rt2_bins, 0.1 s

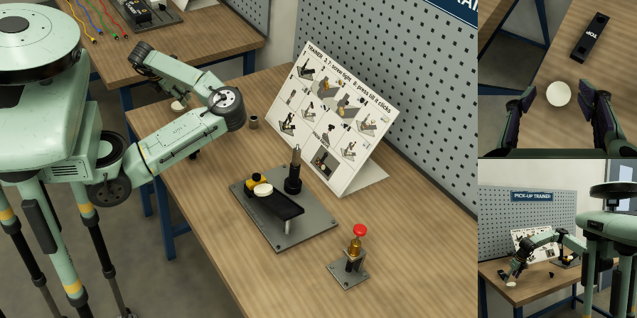R 400 494 56, 35 36 -87, 71 -70 -1, 74. Base. Camera 469 -876 1037, 8 72 -69, 99 -10 1

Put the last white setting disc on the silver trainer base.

0 129 127 121 128 128 128 115 128 128 128
